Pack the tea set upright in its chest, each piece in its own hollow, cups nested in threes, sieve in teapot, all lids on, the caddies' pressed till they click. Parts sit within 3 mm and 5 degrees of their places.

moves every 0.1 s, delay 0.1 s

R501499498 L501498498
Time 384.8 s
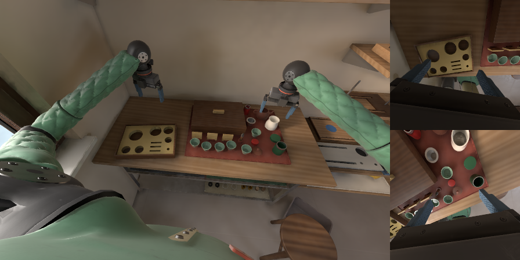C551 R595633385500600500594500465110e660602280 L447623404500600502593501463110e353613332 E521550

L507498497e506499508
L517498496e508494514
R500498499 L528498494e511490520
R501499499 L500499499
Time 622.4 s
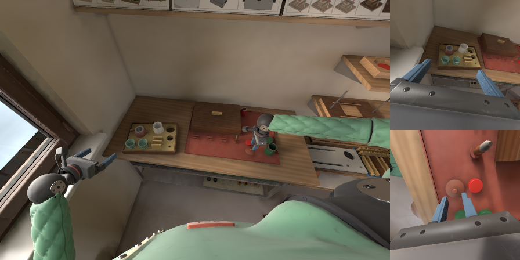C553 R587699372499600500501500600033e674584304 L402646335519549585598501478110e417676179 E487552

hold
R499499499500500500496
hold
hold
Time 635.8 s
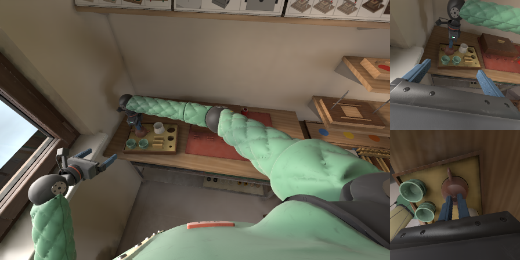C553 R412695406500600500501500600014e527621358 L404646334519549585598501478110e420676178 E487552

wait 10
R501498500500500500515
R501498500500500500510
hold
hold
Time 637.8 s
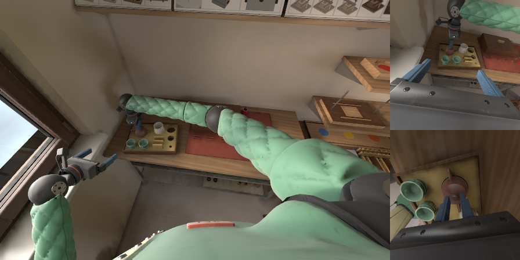C553 R413693406500600500501500600024e528620358 L404646334519549585598501478110e420676178 E487552

R510469496
R521468494
R535478493
R546489492
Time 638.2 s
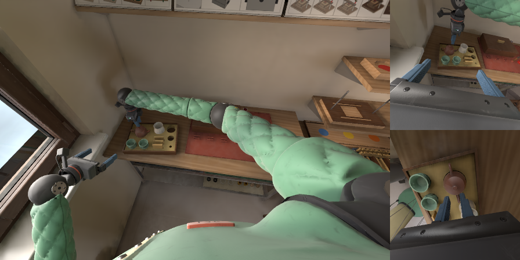C553 R416683405500600500501500600024e534618361 L404646334519549585598501478110e420676178 E487552

R553499491e548506503
R553500491
R554499491
R552498491499500500540
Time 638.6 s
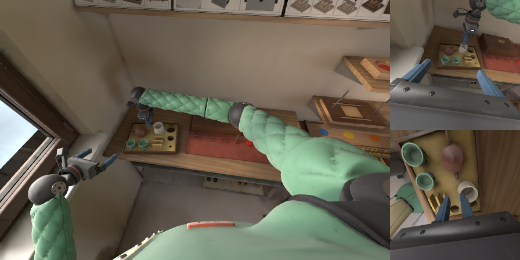C553 R435681402500600501501499600024e555620362 L403646334519549585598501478110e419676178 E487552

R554498492499500500540
R553499492499500500540
R554499492500500500520e549497494
R554500490
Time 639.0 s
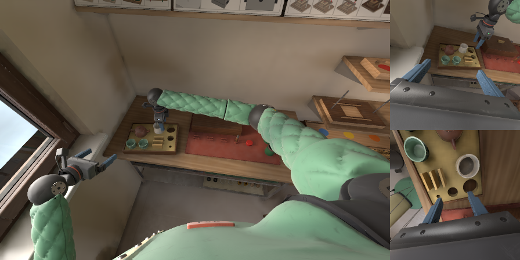C553 R457680399499600500501500600067e576622360 L403646334519549585598501478110e419676178 E487552

R555500489
R554500488
R553498490
R551499490
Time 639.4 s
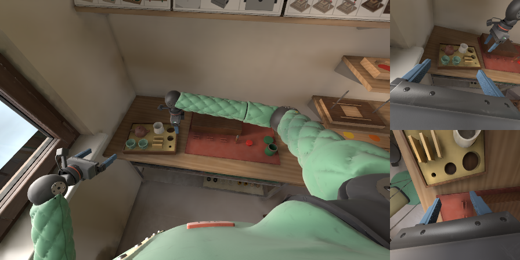C553 R481680394499600501501499600069e602620354 L403646334519549585598501478110e418676178 E487552

R552499490
R550499490
R553499490
R552499490e543485482
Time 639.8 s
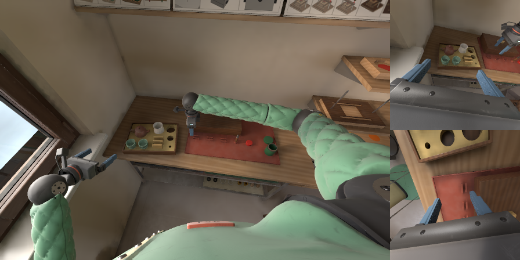C553 R499681391499600500501500600069e617617348 L403646334519549585598501478110e418676178 E487552

R554498492
R554497492
R553498491
R551499491
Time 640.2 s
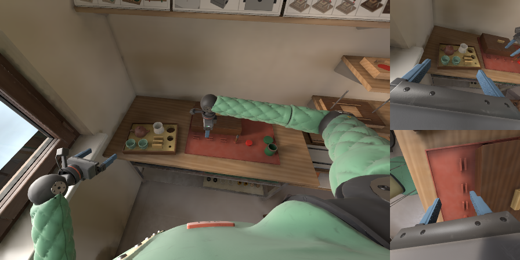C553 R524680387499600500501500600069e640608336 L403646334519549585598501478110e418676178 E487552

R550499491
R550498492
R551498492
R550499491
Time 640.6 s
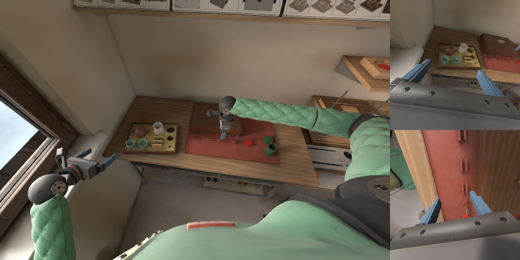C553 R544680384499600500501500600069e655600325 L402646334519549585598501478110e417676178 E487552

R551499490
R551498490e530471475
R551499490
R551498490
